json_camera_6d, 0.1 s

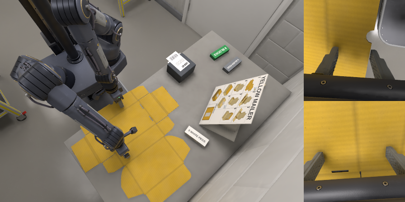R -152 225 935, 0 39 92, 60 74 -31, 110. L -181 5 1029, 13 53 84, -59 -64 50, 56. Base. Camera 964, 0 -39 -92
{"right": {"position": [-0.152, 0.225, 0.935], "rotation": [0.799, -0.553, 0.235, 0.601, 0.736, -0.312], "gripper": 0.110}, "left": {"position": [-0.181, 0.005, 1.029], "rotation": [-0.801, 0.552, -0.231, -0.585, -0.641, 0.496], "gripper": 0.056}, "base": [0.000, 0.000, 0.000]}

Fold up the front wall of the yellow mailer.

{"right": {"position": [-0.153, 0.227, 0.944], "rotation": [0.799, -0.553, 0.235, 0.601, 0.736, -0.311], "gripper": 0.110}, "left": {"position": [-0.180, 0.006, 1.028], "rotation": [-0.801, 0.552, -0.231, -0.585, -0.642, 0.496], "gripper": 0.056}, "base": [0.000, 0.000, 0.000]}
